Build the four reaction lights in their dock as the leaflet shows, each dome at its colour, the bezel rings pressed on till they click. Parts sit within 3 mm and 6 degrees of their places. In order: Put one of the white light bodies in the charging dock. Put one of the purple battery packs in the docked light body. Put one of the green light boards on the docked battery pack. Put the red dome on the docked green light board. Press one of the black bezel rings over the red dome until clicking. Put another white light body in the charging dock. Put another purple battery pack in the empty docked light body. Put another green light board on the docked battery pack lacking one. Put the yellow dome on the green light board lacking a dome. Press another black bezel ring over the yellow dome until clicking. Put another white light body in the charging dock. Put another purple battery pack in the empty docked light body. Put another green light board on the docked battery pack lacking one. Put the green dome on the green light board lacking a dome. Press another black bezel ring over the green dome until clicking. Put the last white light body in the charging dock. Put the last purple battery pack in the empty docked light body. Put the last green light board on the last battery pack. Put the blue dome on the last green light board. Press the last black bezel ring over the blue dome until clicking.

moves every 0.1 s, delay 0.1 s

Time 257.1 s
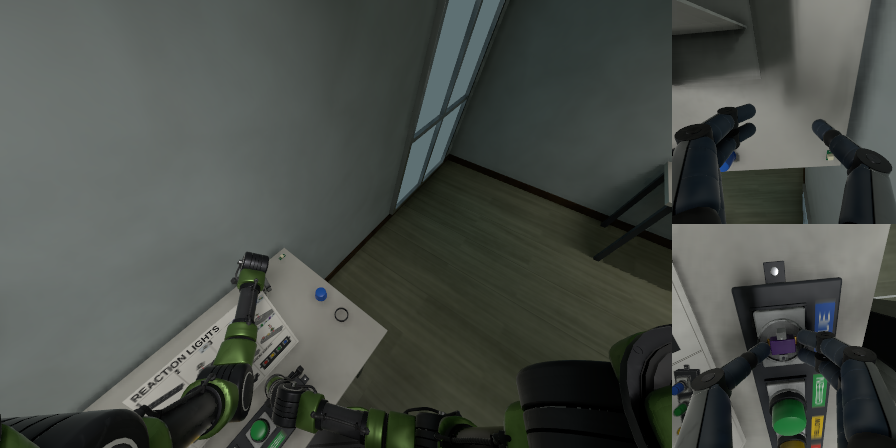C549 R460741277504600497576495436029t500476645i512523646m488522646e551657248 L422721367501600500434500576062t500540645i512461647m488461647e441653268

R506471502500503500500 L428499453500480501500
R523464511500511500500t500499500i500501500m500501500 L428499451500481501500
R542465522500520500500t500499501i500501501 L428499448499481501500
R562475532500527500500 L429499445499481501500
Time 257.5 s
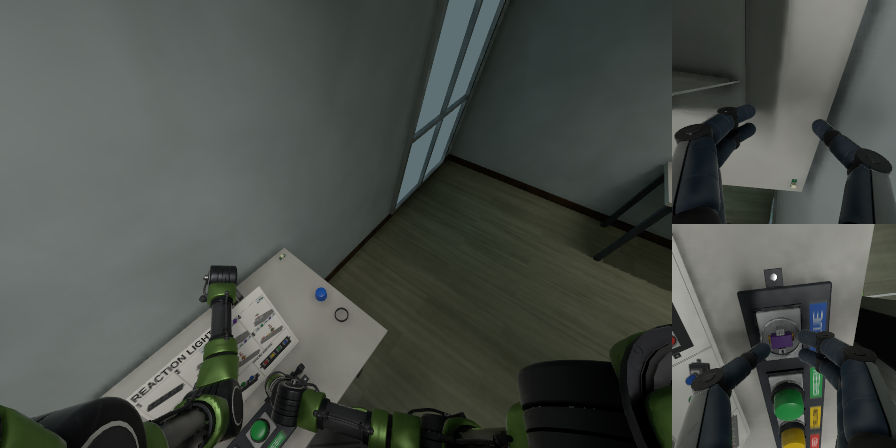C549 R461736278504600496575495434030t500476645i512523646m488523646e554657247 L400721354501600501421500561062t500540645i512461647m488461647e438655260

R574485538501532500500t500499500 L432499443500480501500
R580494539501534500500t500503499i500497499m500497499 L434499440500480501500
R581498539502535500500t500502500i500498500m500498500 L436499439500480501500
R582499539502536499500t500504499i500497499m500497499 L437499438499480501500
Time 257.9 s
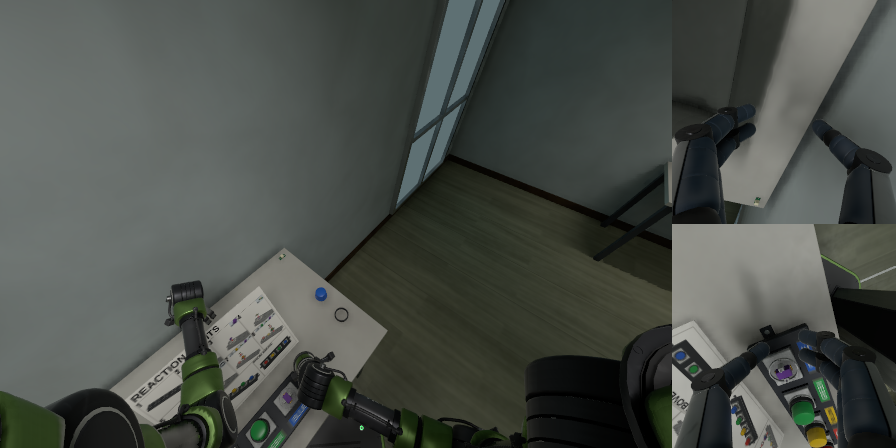C549 R480728288502600495553495415031t500475645i512524647m488523646e568656241 L377721337501600500410500543062t500540645i512461647m488461647e436656254

R582499539502536499500t500501501i500499501m500499501 L439500438499480501500
R582499540502536499500t500503500i500497500m500498500 L443499441499481501500
R582500541502536499500t500500501i500499501m500499501 L449498445500482501500
R582501542502536499500t500503499i500497499m500498499 L459498455500485501500
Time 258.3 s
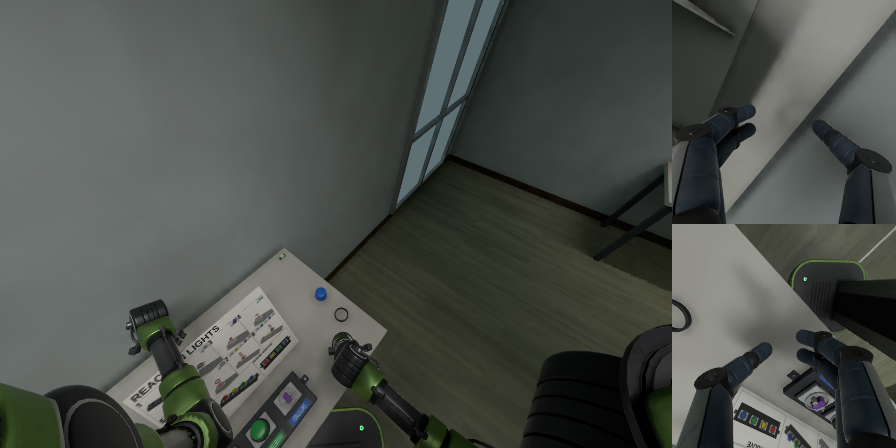C549 R508728303499600496512496401025t500479645i512521647m488521646e572654230 L355721315501600500402500519062t500540645i512461647m488461647e433656251

R583501541502536498500t500499500i500500499m500500501 L470498465499489501500
R582501541502535498500i500501500 L482499479
R582500540502535498500i500501501 L491499489
R582500540502536498500 L497499496500499500500
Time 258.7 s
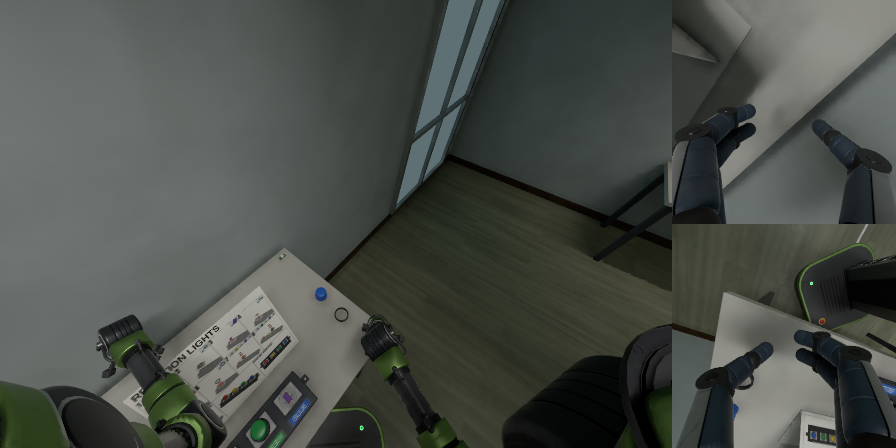C549 R534728317498600497472497404024t500479645i512520646m488520647e565654224 L343721303500600500400500506062t500540645i512461647m488461647e430656251

R583501539502536498500m500500499 L500499498
R583501540502536498500
R582500541501536498500
R581499542501536498500
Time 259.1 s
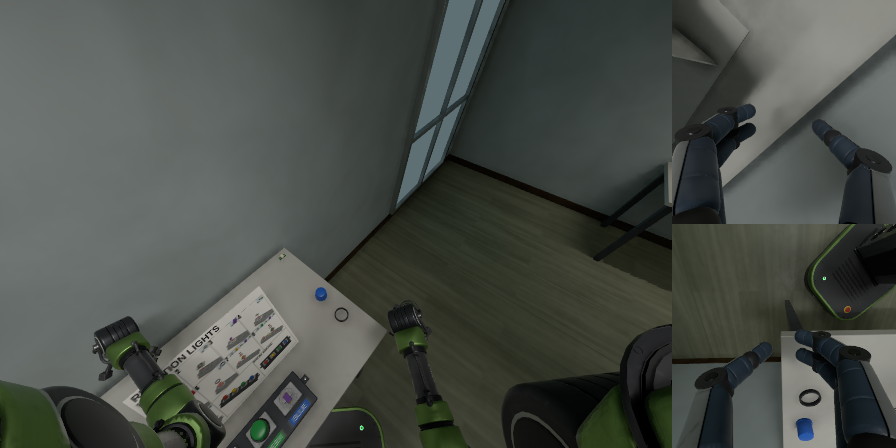C549 R560728330498600499437498422024t500479645i512520647m488520646e555656232 L342721302500600500400500505062t500540645i512461647m488461647e430655251

R580499541500535498500
R576499539500533498500
R569498536500531498500
R557498529500525499500
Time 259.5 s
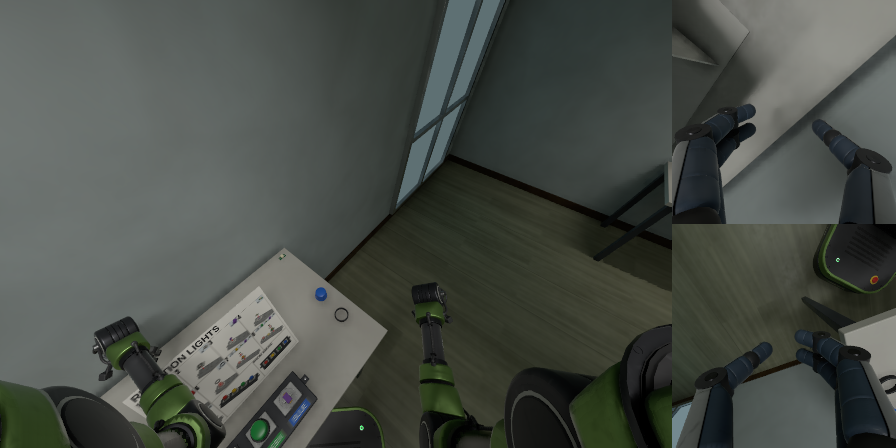C549 R582728342499600500415499448024t500479645i512520647m488520646e555657251 L343721302500600500400500505062t500540645i512461647m488461647e430655250

R543498521500519499500
R527498512500512499500
hold
hold
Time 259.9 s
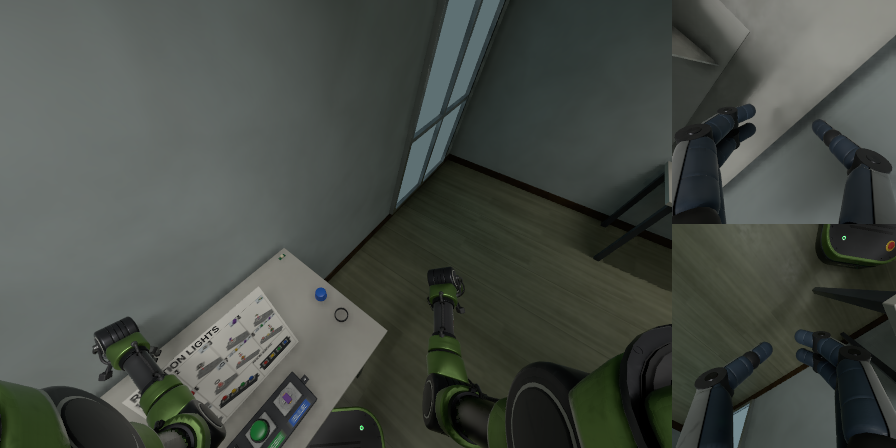C549 R600728351499600500404499474024t500479645i512520647m488520646e559655264 L342721302500600500400500505062t500540645i512461647m488461647e429656250

hold
hold
R501500500
hold
